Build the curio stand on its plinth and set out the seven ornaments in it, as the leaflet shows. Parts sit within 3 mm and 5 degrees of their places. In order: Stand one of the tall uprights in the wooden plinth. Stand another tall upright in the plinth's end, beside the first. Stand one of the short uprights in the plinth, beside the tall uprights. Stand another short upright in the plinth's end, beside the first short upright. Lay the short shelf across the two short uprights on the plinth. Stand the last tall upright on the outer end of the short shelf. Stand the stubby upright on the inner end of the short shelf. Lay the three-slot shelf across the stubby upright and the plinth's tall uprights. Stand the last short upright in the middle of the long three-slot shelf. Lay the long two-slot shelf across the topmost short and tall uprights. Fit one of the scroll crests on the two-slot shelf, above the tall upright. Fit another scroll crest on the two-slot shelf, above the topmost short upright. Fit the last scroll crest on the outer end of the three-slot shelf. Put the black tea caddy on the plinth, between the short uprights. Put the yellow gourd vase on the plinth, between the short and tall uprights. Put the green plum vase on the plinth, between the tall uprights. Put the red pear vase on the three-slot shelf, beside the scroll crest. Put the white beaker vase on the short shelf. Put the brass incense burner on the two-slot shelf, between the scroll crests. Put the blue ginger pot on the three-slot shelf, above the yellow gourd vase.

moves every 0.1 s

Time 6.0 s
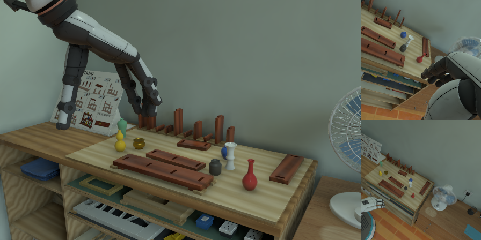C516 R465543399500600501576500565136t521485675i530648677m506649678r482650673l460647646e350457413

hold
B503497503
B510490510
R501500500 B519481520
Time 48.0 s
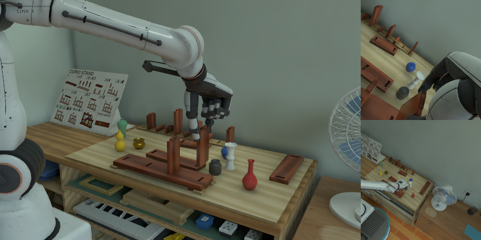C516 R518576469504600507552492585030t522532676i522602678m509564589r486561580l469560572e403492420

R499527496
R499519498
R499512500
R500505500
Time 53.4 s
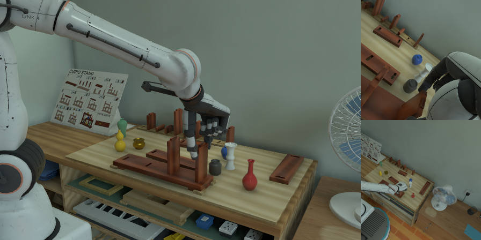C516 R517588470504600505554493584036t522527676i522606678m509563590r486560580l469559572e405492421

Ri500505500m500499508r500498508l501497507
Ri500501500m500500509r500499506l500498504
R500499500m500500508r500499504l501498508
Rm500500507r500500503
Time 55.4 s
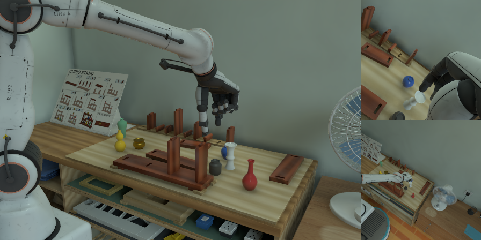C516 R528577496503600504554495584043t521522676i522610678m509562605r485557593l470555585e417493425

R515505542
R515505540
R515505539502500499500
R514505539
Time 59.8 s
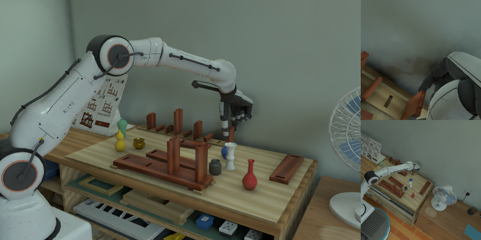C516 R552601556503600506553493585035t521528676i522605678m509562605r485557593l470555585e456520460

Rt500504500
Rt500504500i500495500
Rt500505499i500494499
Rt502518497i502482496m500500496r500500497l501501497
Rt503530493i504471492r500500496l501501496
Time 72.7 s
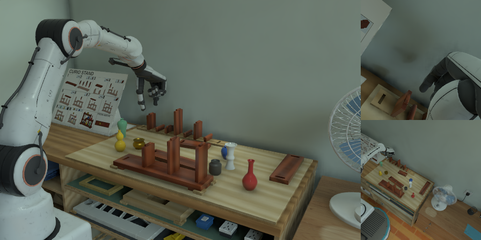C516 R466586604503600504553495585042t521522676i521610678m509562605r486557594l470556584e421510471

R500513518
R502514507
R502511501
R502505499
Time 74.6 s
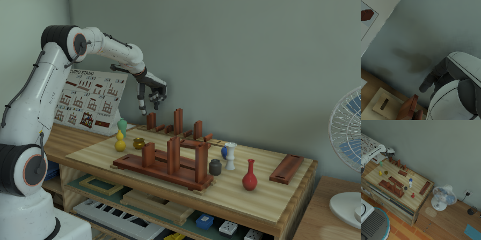C516 R467593608503600506553493584042t521522676i521610678m509562605r486557594l470556584e422514476

R501510501
R500509501
R500508500
R500510499
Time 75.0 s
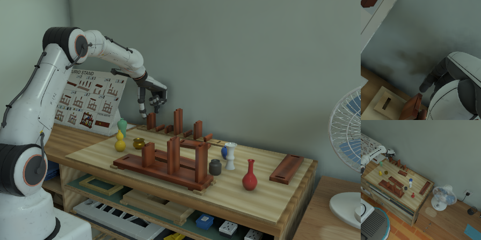C516 R467597609503600506553493584042t521522676i521610678m509562605r486557594l470556584e422515478

R501509499
R501506498
R501502498
hold
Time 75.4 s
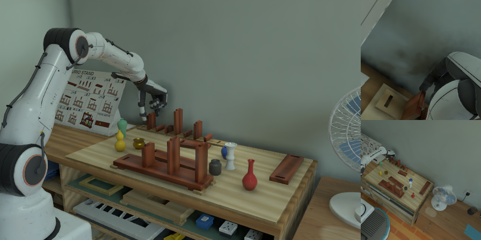C516 R467601609503600506553493584042t521522676i521610678m509562605r486557594l470556584e422515478

hold
R500499499t500506500i501495500
hold
Ri500495500
Rt500504500i500496500
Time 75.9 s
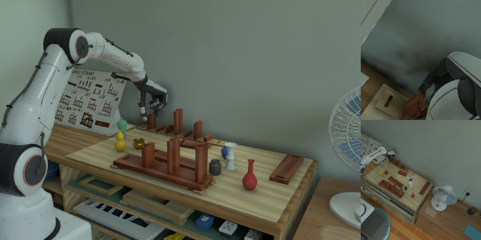C516 R467601609503600506553493584035t522528677i522606678m509562605r486557594l470556584e422515478

Rt500504500i500496500
Rt500504500i500501500
Rt500505499i500495499
Rt501517497i502482497m500500496r500501497l500500497
Rt502528493i503469493r500500496l501500496
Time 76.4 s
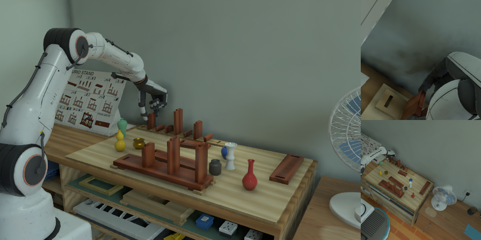C516 R467601609503600506553493584030t521531676i521604678m509562604r486557593l470556584e422515478

Rt503532491i504467491m500500495r500500496l501501496
Rt503534491i504467491m500500495r500500496l501501496
Rr500500496
Rm500500496r500501496l500501497
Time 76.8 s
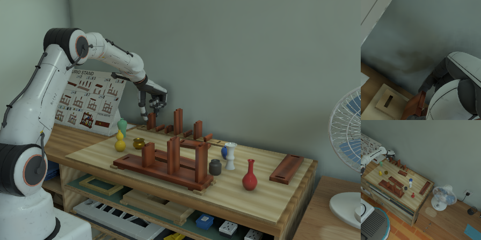C516 R467601609503600506553493584029t521531676i521602678m509562598r486557587l470557578e422515478

Rm500500496r500501496l500501497
hold
R500496499m500500496r500501496l500501497
R500492499m500500496l500501497
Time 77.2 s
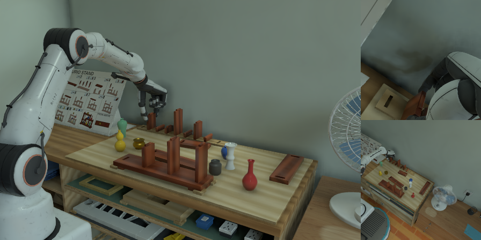C516 R467601609503600506553493584029t521531676i521602678m509562593r486558583l470558575e422515478

R500486499
R500480497m500502498r499502498l500501498
R500473495
R499467494
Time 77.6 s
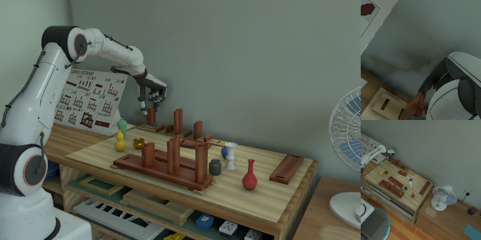C516 R467593608503600507553493584030t521531676i521602678m509564590r486560580l469559572e422514476

R498468488m500500499r500502499
R498474480
R500484470
R502492461
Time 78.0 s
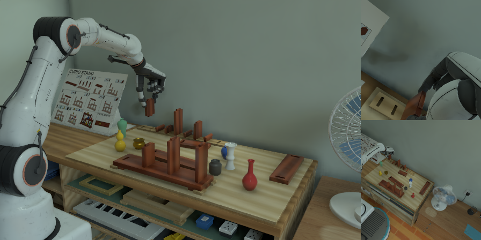C516 R466582600504600507553492584030t521531676i521602678m509564589r486561579l469559572e420507468

R502496455
R502497453
R502497453
R502498454
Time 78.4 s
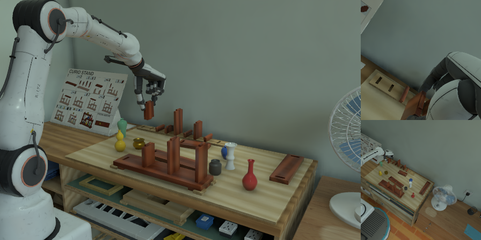C516 R467581581504600508553492584030t521531676i521602678m509564589r486561579l469559572e416498451

R503498454
R504497454
R504497453
R504497454
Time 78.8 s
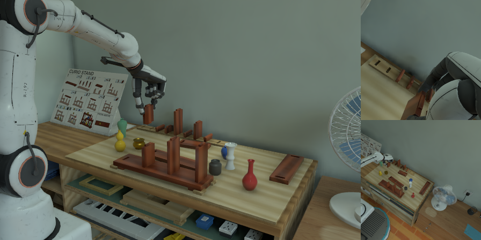C516 R468580561504600508553491584030t521531676i521602678m509564589r486561579l469559572e411494435

R502498454
R499499455
R494500456
R489501457
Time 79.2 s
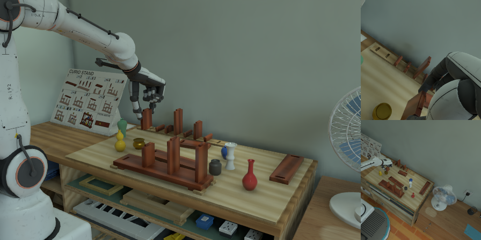C516 R468580542504600508553491584030t521531676i521602678m509564589r486561579l469559572e404492420

R485502458t502534491
R483503458
R482503458
R480503458
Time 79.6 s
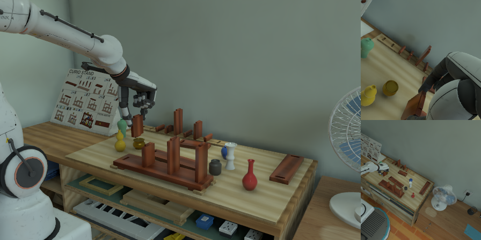C516 R461581524504600508553491584030t521531677i521602678m509564589r486561579l469559572e394495403

R482505463
R484511469
R489518478
R494525489
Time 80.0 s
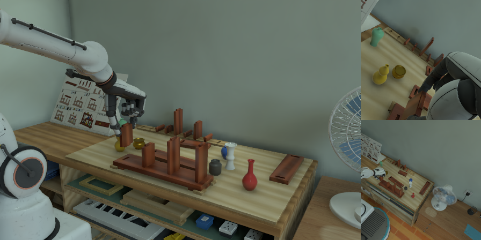C516 R454586510504600508553491584030t521531677i521602678m509564589r486561579l469559572e386500390

R498524497
R500518499
R501509500
hold
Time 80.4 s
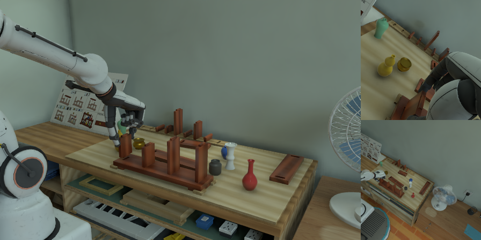C516 R453594509503600506553493584030t521531677i521602678m509564589r486561579l469559572e387499392

hold
hold
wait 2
R500500500
R500500501
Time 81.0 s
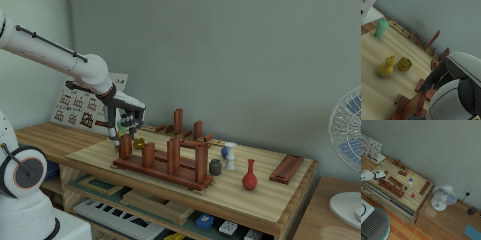C516 R453594510503600506553493584030t521531677i521602678m509564589r486561579l469559572e387499392

hold
hold
hold
R501501499
R501502499499500501500
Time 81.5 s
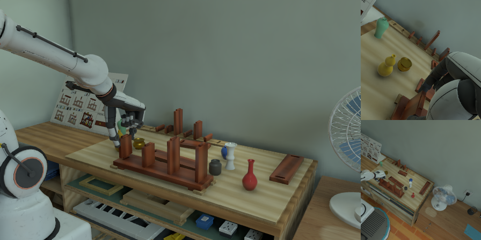C516 R454595510503600506553493584030t521531677i521602678m509564589r486561579l469559572e388499392

R501503500
R501502500
R500502500
R500502500
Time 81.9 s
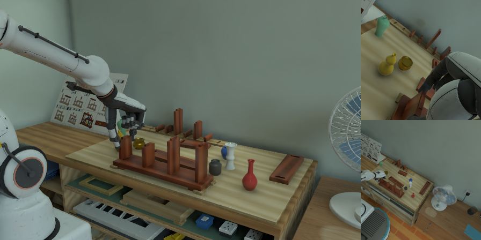C516 R454596510502600505553494585030t521531677i521602678m509564589r486561579l469559572e388498393

R500503499
R500502499
R500502500
R500502500
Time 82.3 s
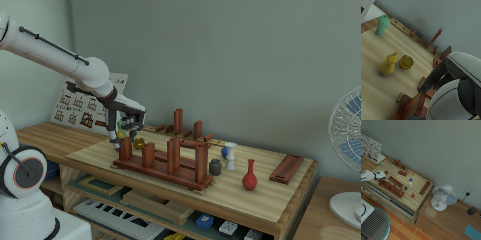C516 R453597510503600506553494585030t521531677i521602678m509564589r486561579l469559572e388498394

R500502500
R500502500
R500504500
R501505499
hold
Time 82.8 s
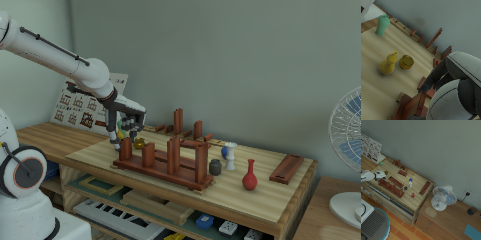C516 R454597510503600506553494585030t521532676i521602678m509564589r486561579l469559572e389498394

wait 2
R500503499
R500502499t501526494i504475494
Rt500509499i501491499
Rt500499500i500501500
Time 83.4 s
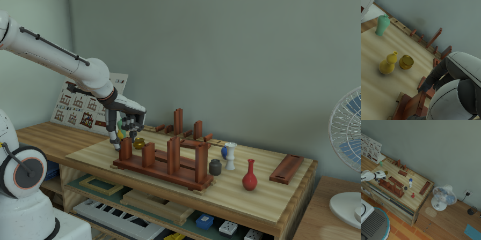C516 R454597510503600506553494584031t520531677i521603678m509564589r486561579l469559572e389498394

R500502499t500499500
Rt500498500i500501500
Rt500498500i500501500
Rt500493500i500505500m500499503r500499502l500499502
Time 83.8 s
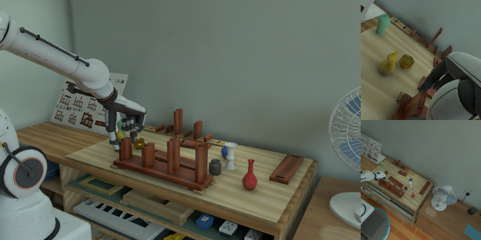C516 R454598510503600505553494585035t520528677i521605678m509564589r486561579l469559572e389498394

Rt501493500i501508500m500499508r500500505
Ri501506500m500499508r500497508l501497507
Ri501501500m500500509r500498504l501498504
Rm499500508r500496506l501498508
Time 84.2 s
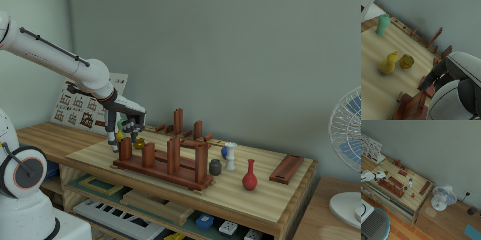C516 R454598510502600505553494585044t522522677i522611678m509563599r486559586l469556578e389498394

Rm499499507r500498507
Rl501499505
Rt500501500r500500503
Rm500500501l500500502
R501498500l500500501
